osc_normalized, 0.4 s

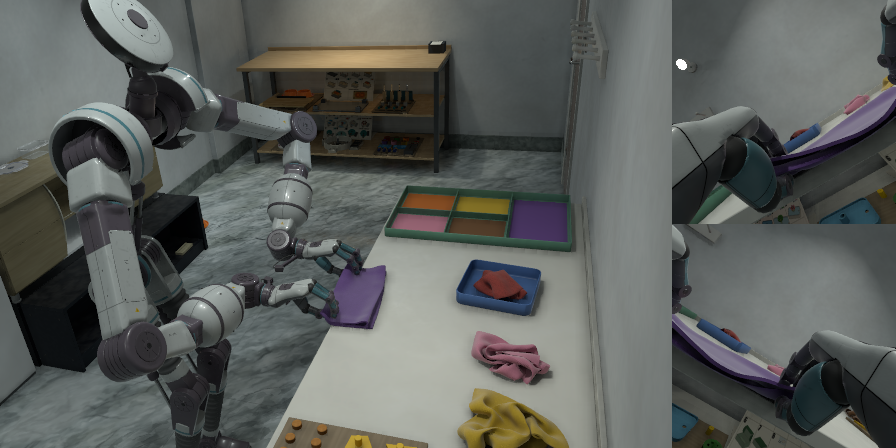R 541 -73 17, 73 -6 -68, 68 -7 73, 5, tips 24 52 148, 30 76 152, 6 78 152. L 566 152 16, 73 -6 -68, -68 6 -73, 8, tips 24 -49 149, 30 -77 152, 6 -79 152. Base. Camera 917 -1452 1024, -21 87 -45, 98 20 -7

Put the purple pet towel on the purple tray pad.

[-0.012, 0.004, 0.007, 0.000, 0.000, 0.000, 1.00, -0.004, 0.032, -0.005, -0.003, -0.036, -0.008, 0.005, -0.033, -0.005, -0.012, -0.002, 0.013, 0.000, 0.000, 0.000, 1.00, 0.005, -0.022, -0.009, 0.002, 0.027, -0.003, 0.004, 0.021, -0.001, 0.000, 0.000, 0.000]
